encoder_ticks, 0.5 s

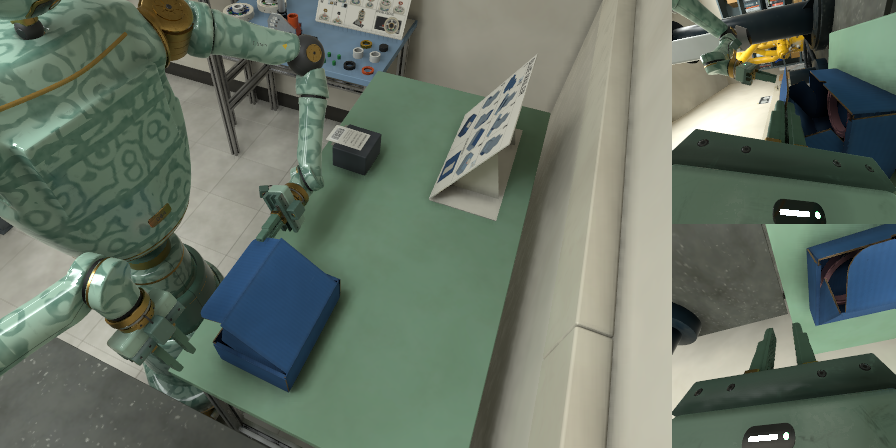R joints 69 57 -88 135 73 -96 107, 384 -205 983, 39 4 -92, -7 100 1, 24. L joints 63 50 -120 95 -135 -59 99, 332 100 937, 7 -100 0, 38 3 -93, 2. Torso joints 407. Base. Camera 772 -327 1726, -32 54 -78, 87 50 -1
2830,2699,1043,3590,2876,957,3266,24,2764,2621,682,3133,511,1380,3180,2,407,0,0,2048

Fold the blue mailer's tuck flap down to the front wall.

2830,2699,1043,3590,2876,957,3266,24,2707,2598,731,3070,482,1356,2978,0,407,0,0,2048
